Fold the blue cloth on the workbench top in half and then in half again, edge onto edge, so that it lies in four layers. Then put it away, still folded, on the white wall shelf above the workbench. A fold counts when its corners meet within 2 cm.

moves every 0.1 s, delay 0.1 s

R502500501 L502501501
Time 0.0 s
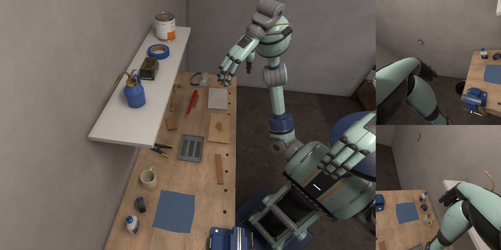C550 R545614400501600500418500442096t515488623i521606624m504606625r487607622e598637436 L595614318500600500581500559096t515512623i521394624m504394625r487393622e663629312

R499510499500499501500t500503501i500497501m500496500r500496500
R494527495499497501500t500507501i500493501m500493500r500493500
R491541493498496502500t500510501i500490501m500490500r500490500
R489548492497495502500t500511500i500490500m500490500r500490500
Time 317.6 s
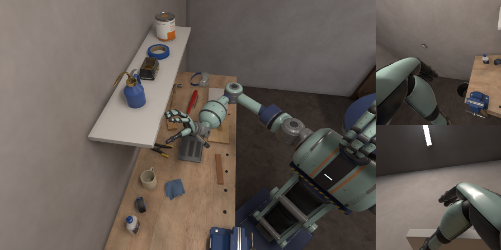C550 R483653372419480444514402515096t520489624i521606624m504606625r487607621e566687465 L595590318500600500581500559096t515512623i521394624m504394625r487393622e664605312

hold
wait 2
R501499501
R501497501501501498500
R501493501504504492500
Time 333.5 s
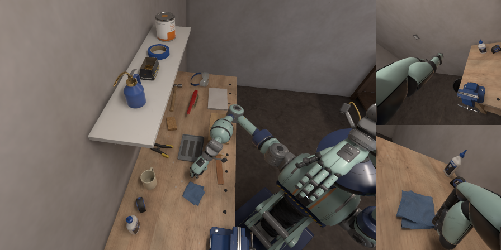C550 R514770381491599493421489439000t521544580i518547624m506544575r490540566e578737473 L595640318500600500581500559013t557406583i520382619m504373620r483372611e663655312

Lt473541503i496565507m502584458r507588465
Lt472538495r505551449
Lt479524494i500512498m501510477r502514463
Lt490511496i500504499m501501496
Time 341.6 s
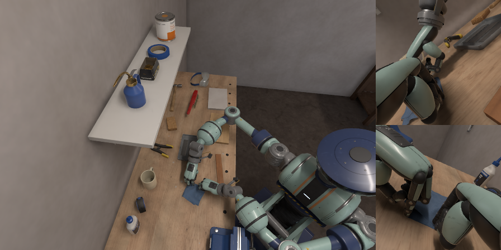C550 R509784378508598480454486412000t521544580i517548625m506544575r490540566e572738469 L523786371472595514585532459000t521456580i517452624m506457575r490460566e604745286

R495502503
R495502503
R495502504
R495502504
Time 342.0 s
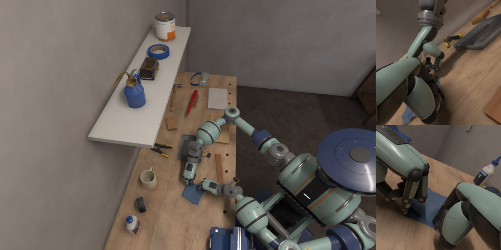C550 R507784379508598480454486412000t521544580i517548625m506544575r490540566e571738469 L523786371472595514585532459000t521456580i517452624m506457575r490460566e604745286

R494502504
R495502504
R496502503i500501500
hold
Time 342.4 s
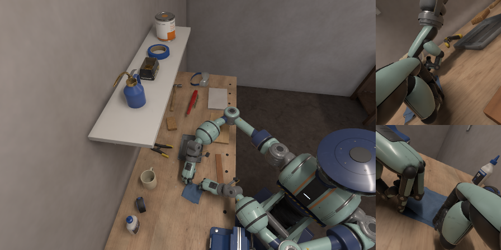C550 R506784380509598480454486412000t521544580i517549625m506544575r490540566e571738469 L523786371472595514585532459000t521456580i517452625m506457575r490460566e604745286

hold
Ri500499500
Ri499500500 Li499499500
R498502502i500499500
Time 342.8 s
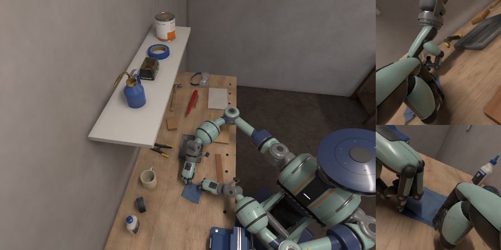C550 R506784380509598480455486412000t521544580i517548625m506544575r490540566e571738469 L523786371472595514585532459000t521456580i517452624m506457575r490460566e604745286

R497502503 L500506500
R496502503i499502500 Li499498501
R496502503
R496502503
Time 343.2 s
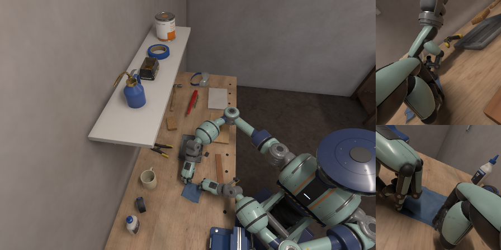C550 R504784380508598480454486412000t521544580i518546624m506544575r490540566e571738468 L523786371472595514585532459000t521456580i517452625m506457575r490460566e604745286

R497501503i499503501
R497501503
R497501503
R497502503i499504501
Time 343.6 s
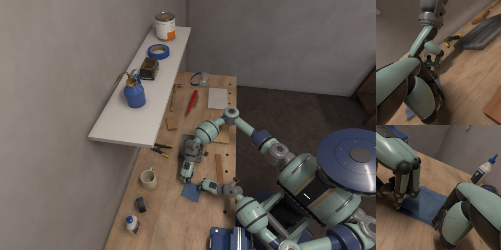C550 R504784381509598480454486412000t521544580i517546624m506544575r490540566e570738468 L523786371472595514585532459000t521456580i517452625m506457575r490460566e604745286

R497502502
Ri499504501
hold
hold
Ri499505502 L500499500
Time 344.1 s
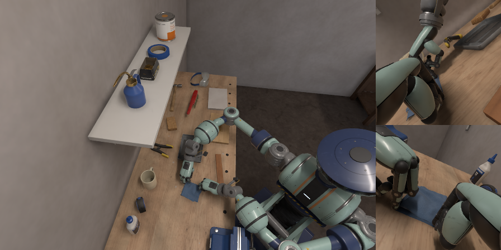C550 R503784381509598480454486412000t521544580i518546624m506544575r490540566e570738468 L523786371472595514585532459000t521456580i517452625m506457575r490460566e604745286

L501492499499499499500
Ri499506502 L500485495499494498500i500501500
L499483490499489497500
R501502502i499506502 L498486485499485497500
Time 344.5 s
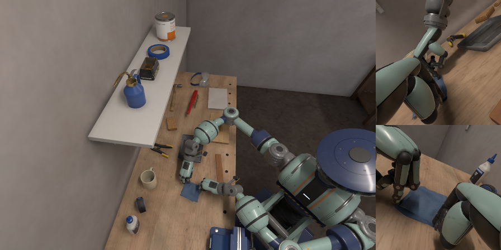C550 R503784381508598480454486412000t521544580i517548624m506544575r490540566e570738468 L523781368473596511589529466000t521456580i517452625m506457575r490460566e604742286

L496492483498484496500
L492497479498482496500
L489499477499482496500e498495506
L486502475500483497500e499496504
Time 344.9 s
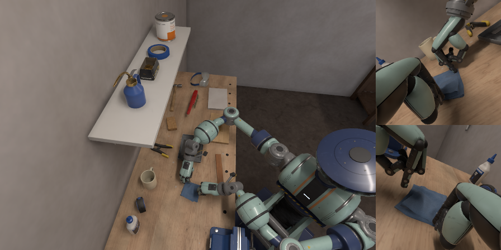C550 R503784381508598480454486412000t521544580i517548625m506544575r490540566e570738468 L520779359476597503596524488000t521456580i517453624m506457575r490460566e604739288

L486505476500485497500e499502505
L489508483500489498500
Ri499504501 L494511492499494499500
L499508498
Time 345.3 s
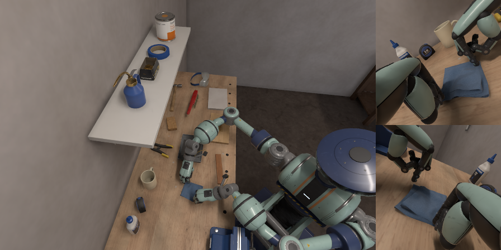C550 R503784381508598480454486412000t521544580i517548625m506544575r490540566e570737468 L515782351479598499598521504000t521456580i517453624m506457575r490460566e603739289

hold
Ri499503501 L501500501
hold
hold
Ri499503501 L499503501
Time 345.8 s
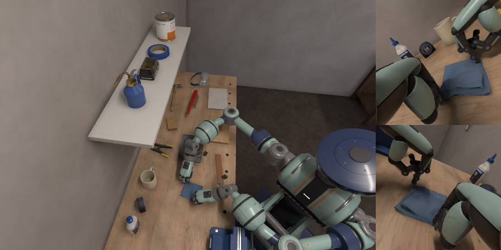C550 R503784381508598480454486412000t521544580i517549625m506544575r490540566e570737468 L515783351479598499598521504000t521456580i517453624m506457575r490460566e603740290

L497506501
Ri499502501 L497508500
R501501501 L499507500
R502495500499500501500 L500506500
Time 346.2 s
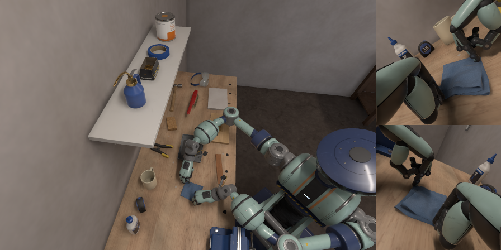C550 R503784381508598480454486412000t521544580i517549625m506544575r490540566e570737468 L513785351479598499598521504000t521456580i517453624m506457575r490460566e603741291

R503488499498501504500 L501507500
R509485494494501508500i499500500 L501507500500500499500
R516487488490502512500i500498499
R521495485489502514500 Li499497501
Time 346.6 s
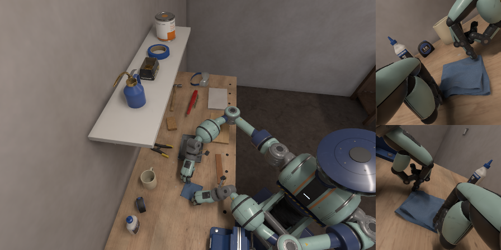C550 R505780379500597474455477414000t521544580i517551625m506544575r490540566e575737472 L513785351478598499598522504000t521456580i517454624m506457575r490460566e603741291

R522501484489502515500 L502507500500500499500
R519504485490502513500i500499500 Li499496501
R515506488491502509500e499502500 L501507500
R508504494495501505500i500499500e493503497
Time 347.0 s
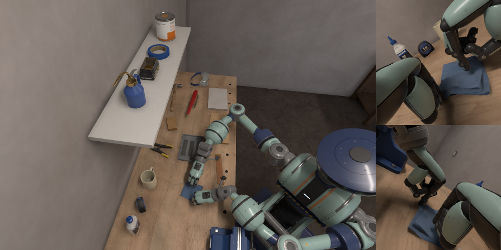C550 R513780372481590461459457420000t521544580i517549625m506544575r490540566e582737476 L514785351478598499598522504000t521456580i517453624m506457575r490460566e603742290

R503502499e490503495 Li499496501
hold
Li499495502
hold
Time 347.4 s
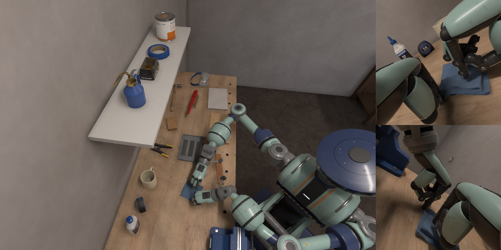C550 R514780370478588459459453421000t521544580i517548625m506544575r490540566e583738476 L513786351479598499598522504000t521456580i517454624m506457575r490460566e603742290

Li499494502
R499500502
R498501502
hold
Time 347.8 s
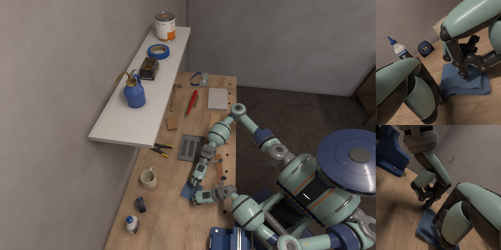C550 R514780371478588459460453421000t521544580i517548625m506544575r490540566e583738476 L514785351478598499598522504000t521456580i517452624m506457575r490460566e603742290

hold
hold
R501503500499500500500
R501506500499500499500
R501508500
